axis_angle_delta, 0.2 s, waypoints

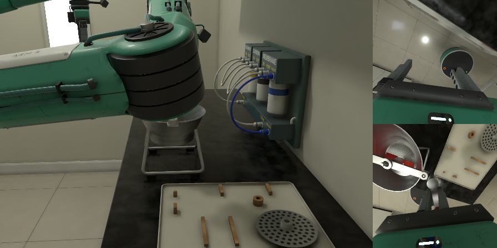R 535 -119 240, 0 0 -100, 21 -98 0, 15. L 407 475 312, 0 0 -100, 0 -100 0, 110. Base. Camera 290 -846 453, 35 87 -34, 93 -37 0

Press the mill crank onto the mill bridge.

right position: 0.9 4.7 0.5; rotation: 0.02 -0.01 -1.00 15.5; gripper: 0.0
left position: 0.0 0.0 0.0; rotation: -0.17 -0.98 -0.07 0.1
base: 0.0 0.0 0.0
